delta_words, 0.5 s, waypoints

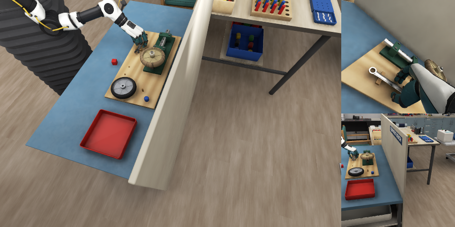R -188 620 772, 5 100 -2, 95 -6 -29, 30, tips 15 24 124, 23 69 125, 6 69 125, -10 40 66, -21 39 59. Base. Camera 647, -2 89 45, 100 2 0

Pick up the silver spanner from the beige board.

R right 1 down 1 near 1 close 10t500505500i500494500m500494500r500500500l500500500 B500500500
